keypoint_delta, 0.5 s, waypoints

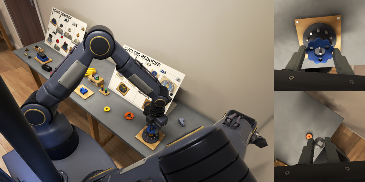R 341 596 275, 17 99 0, -2 0 -100, 21. L 132 723 493, 0 100 0, 66 0 -75, 53. Base. Camera 809, 5 70 72, 100 -8 0

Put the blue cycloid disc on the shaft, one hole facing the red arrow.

R500500500500500480501500521 L499504499494500507507500493 B500500500
